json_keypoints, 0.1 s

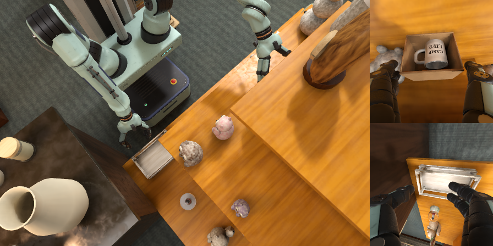R 484 -324 188, 32 -21 -92, 7 98 -20, 80, tips 0 -52 177, 15 51 178, -15 51 178. L 763 317 413, 70 -3 -71, 4 100 0, 152, tips 0 92 177, 15 -91 178, -15 -91 178. Camera 909 -270 1301, -28 16 -95, 67 74 -7
{"right": {"points": [445.0, -298.4, 298.5, 480.0, -373.0, 197.8, 487.2, -275.0, 177.8], "thumb": [0.0, -52.2, 176.8], "index": [15.2, 50.6, 178.5], "middle": [-15.2, 50.6, 178.4]}, "left": {"points": [678.9, 320.8, 498.9, 766.4, 403.5, 413.3, 759.6, 231.4, 413.4], "thumb": [0.0, 92.0, 176.6], "index": [15.2, -90.6, 178.0], "middle": [-15.2, -90.6, 178.0]}}

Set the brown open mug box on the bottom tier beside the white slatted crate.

{"right": {"points": [445.0, -298.5, 298.5, 479.9, -373.3, 197.8, 487.2, -274.8, 177.6], "thumb": [0.0, -53.0, 176.8], "index": [15.2, 50.5, 178.5], "middle": [-15.2, 50.9, 178.5]}, "left": {"points": [689.1, 319.1, 489.4, 776.9, 402.0, 404.3, 770.3, 229.8, 404.2]}}
